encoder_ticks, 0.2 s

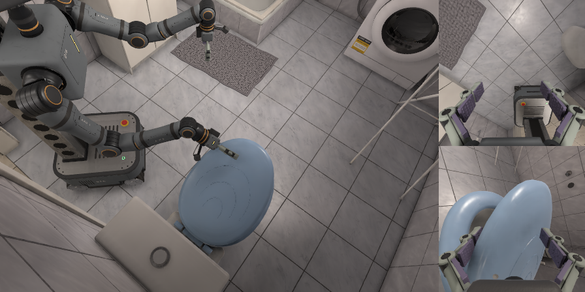R joints 21 6 89 -11 -60 -35, 693 -312 620, 75 -26 -60, 29 -69 66, 106. L joints 56 0 59 0 -116 0, 641 217 679, 0 0 -100, 0 -100 0, 106. Torso joints 415. Camera 522 -779 1646, 11 44 -89, 99 -13 6
2292,2119,3063,1921,1362,1647,106,2688,2048,2723,2047,734,2048,106,415

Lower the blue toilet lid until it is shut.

2290,2082,2962,1861,1408,1576,106,2688,2048,2724,2048,733,2048,106,415
